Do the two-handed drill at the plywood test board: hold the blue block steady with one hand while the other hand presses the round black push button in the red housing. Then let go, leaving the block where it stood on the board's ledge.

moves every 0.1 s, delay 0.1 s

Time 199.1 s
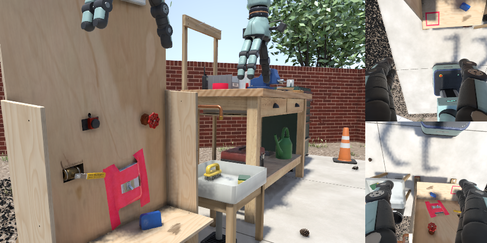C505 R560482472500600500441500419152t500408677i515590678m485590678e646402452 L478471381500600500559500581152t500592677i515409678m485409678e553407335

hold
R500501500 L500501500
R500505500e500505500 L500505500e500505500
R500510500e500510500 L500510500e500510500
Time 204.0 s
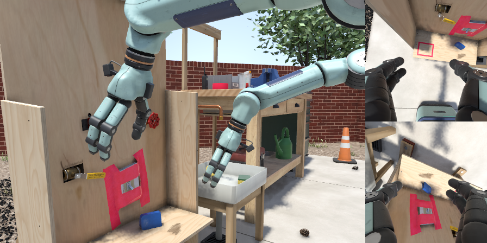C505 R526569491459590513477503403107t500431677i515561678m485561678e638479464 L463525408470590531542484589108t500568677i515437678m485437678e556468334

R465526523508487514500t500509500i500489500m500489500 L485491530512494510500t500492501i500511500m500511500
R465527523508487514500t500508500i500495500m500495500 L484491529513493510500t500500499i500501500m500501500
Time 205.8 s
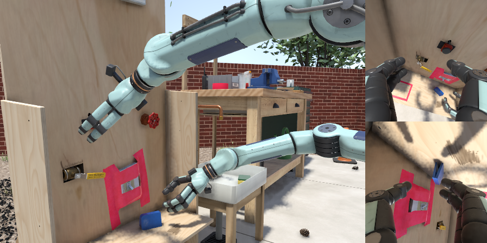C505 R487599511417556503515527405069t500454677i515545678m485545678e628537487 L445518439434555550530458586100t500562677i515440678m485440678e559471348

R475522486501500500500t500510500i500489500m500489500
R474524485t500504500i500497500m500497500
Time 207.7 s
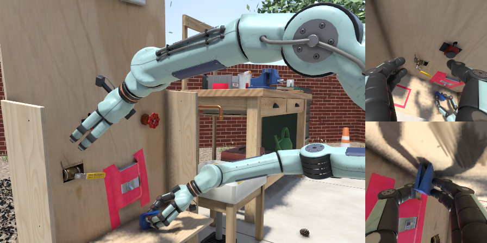C505 R472612503417556502516527405020t500479676i515522678m485521677e612552473 L436525446434555550530458586100t500562677i515440678m485440678e552481354

Rt500509497i500490497m500492498 L494505505
hold
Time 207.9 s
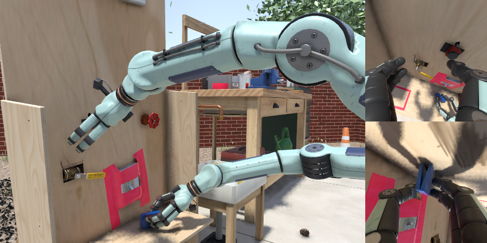C505 R472612503417556502516527405018t500481675i515522678m485521677e612552473 L434526447433555550530458586100t500562677i515440678m485440678e550484356

hold
Ri500490497
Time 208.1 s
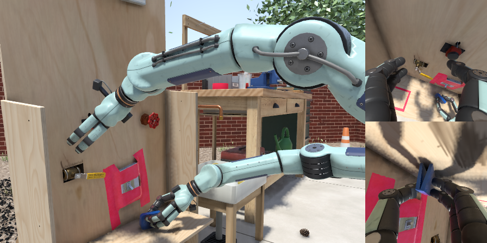C505 R472612503417556502516527405018t500481675i515522678m485520677e612552473 L434527447433555550530458586100t500562677i515440678m485440678e549485356

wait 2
L499500501
L497500502
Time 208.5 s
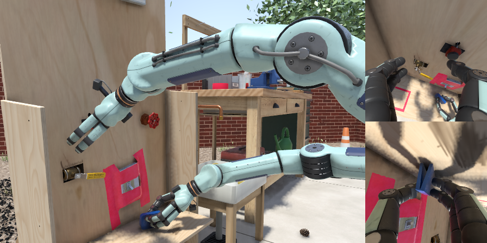C505 R472612503417556502516527405018t500481675i515522678m485520678e612552473 L434526447433555550530458586100t500562677i515440678m485440678e550485356

L495500503
L495499503
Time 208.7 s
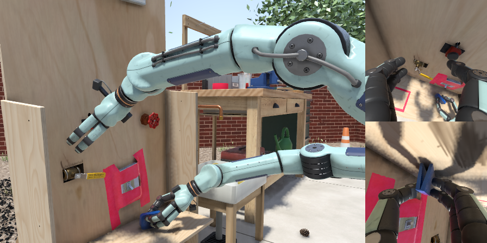C505 R472612503417556502516527405018t500481675i515522678m485520678e612552473 L433527448433555550530458586100t500562677i515440678m485440678e549486357

L495500504
L495501504
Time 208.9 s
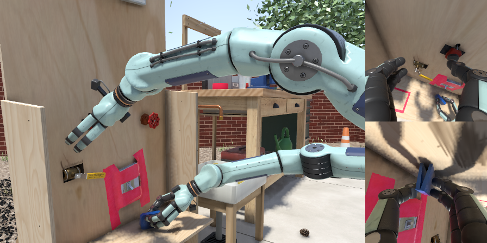C505 R472612503417556502516527405018t500481675i515522678m485520678e612552473 L432526448433555550530458586100t500562677i515440678m485440678e548488358

L495500504
L496499504
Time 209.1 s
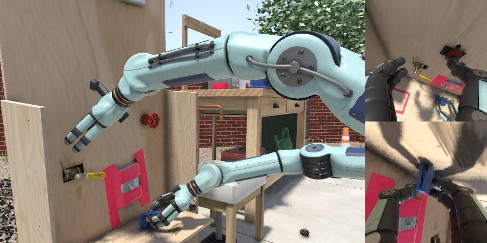C505 R472612503417556502516527405018t500481675i515522678m485520678e612552473 L431527449433555550530458586100t500562677i515440678m485440678e547490359

L496500504
L495500504
